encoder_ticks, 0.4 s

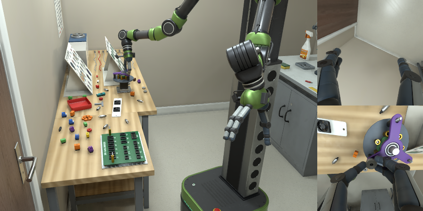R joints 53 29 52 26 -105 48, 421 -602 953, -1 -7 -100, -16 -98 7, 17, tips 0 -17 145, 12 19 147, -12 17 147. L joints 41 37 76 -30 -114 -46, 532 685 1185, 33 34 -88, -94 6 -33, 126, tips 0 75 145, 12 -74 147, -12 -74 147. Torso joints 843. Base. Camera 1101 1258 1654, -40 -81 -43, -90 44 1
2649,2376,2637,2345,849,2591,17,0,-17,145,12,19,147,-12,17,147,2515,2464,2917,1707,754,1524,126,0,75,145,12,-74,147,-12,-74,147,843,0,0,2048

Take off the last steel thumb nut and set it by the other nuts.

2629,2414,2571,2221,786,2343,2,0,-10,142,12,10,145,-12,11,145,2515,2464,2917,1707,754,1524,126,0,75,145,12,-74,147,-12,-74,147,843,0,0,2048
